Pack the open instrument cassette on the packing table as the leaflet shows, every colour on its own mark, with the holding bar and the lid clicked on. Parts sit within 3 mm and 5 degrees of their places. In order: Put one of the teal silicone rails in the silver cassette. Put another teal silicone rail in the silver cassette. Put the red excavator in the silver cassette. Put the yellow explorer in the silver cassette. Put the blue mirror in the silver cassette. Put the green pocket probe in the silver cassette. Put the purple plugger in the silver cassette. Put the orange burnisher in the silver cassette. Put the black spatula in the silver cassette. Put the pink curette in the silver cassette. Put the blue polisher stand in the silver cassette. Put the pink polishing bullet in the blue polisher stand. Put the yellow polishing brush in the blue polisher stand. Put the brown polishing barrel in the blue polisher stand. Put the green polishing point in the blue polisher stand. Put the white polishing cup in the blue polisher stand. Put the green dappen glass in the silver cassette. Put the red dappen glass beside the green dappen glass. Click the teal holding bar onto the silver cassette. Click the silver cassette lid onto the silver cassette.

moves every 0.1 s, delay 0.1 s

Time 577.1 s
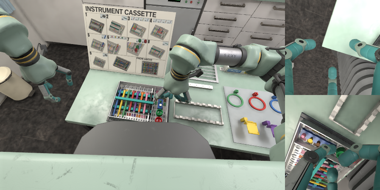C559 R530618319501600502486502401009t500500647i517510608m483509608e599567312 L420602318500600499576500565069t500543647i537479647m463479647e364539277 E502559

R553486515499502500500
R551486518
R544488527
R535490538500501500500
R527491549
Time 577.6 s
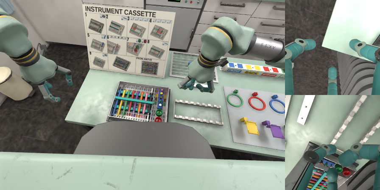C559 R551612326500600500483500401009t500500647i517510608m483509608e616560301 L420602318500600499576500565069t500543647i537479647m463479647e363539277 E502559

R522492554
R520494555
R520496553
R521496552
R520496552
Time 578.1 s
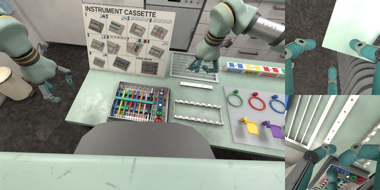C559 R562610351500600499483500402009t500500647i517510608m483509608e615555303 L420602318500600499576500565069t500543647i537479647m463479647e363539277 E502559

R520496553
R519497552
R517498547501501500500
R514498540
R510499530
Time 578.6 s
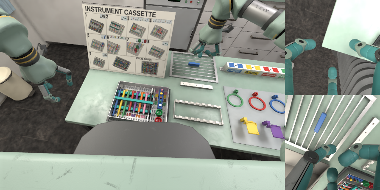C559 R570609373500600499482499402009t500500647i517510608m483509608e606551310 L420602318500600499576500565069t500543647i537479647m463479647e363539277 E502559

R507499521
R505499512
hold
hold
hold
